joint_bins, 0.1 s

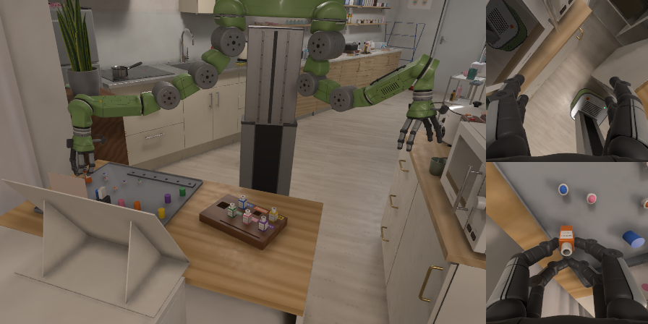R joints 61 40 12 40 153 100 38, 391 -728 61, 14 -11 -98, 65 76 0, 17, tips 19 -17 146, 18 16 146, -18 7 144, -18 -4 144. L joints 45 -16 85 59 67 -156 138, 391 508 254, 15 15 -98, 46 -89 -6, 126, tips 18 74 147, 18 -74 147, -18 -74 147, -18 74 147. Torso joints 805. Base. Camera 1491 -75 672, -90 -3 -43, -5 100 4

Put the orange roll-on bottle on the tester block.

128 127 131 130 126 132 127 4 128 128 128 128 128 128 128 128 128 128 128 128 128 128 128 128 128 128 128 255 128 128 128 128 128 128 128 128 128 128 128 128 128 128 128 128
